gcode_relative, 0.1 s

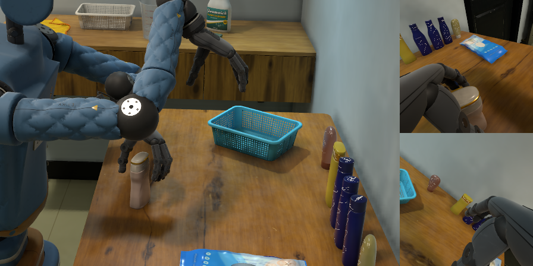R 595 -49 312, 0 0 -100, 100 0 0, 96, tips 17 -13 122, 29 106 124, 6 107 125, -18 107 121. L 421 -92 92, -16 -37 -91, -92 38 0, 75, tips 17 -1 123, 28 -92 124, 6 -92 125, -17 -93 121. Camera 541 -1513 843, 1 91 -41, 100 0 3

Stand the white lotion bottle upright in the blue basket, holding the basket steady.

T1 M100 (thumb) 0.0 4.0 1.0
T1 M100 (index) -0.5 -4.0 0.5
T1 M100 (middle) 0.0 -4.0 0.0
T1 M100 (ring) 0.5 -4.0 0.0
T2 G91 G1 X0.0 Y0.0 Z0.0 A0.0 B0.0 C0.0 S66.5
T2 M100 (thumb) -0.1 -5.0 0.0
T2 M100 (index) -0.4 5.1 0.0
T2 M100 (middle) 0.0 4.1 0.0
T2 M100 (ring) 0.7 3.9 0.0
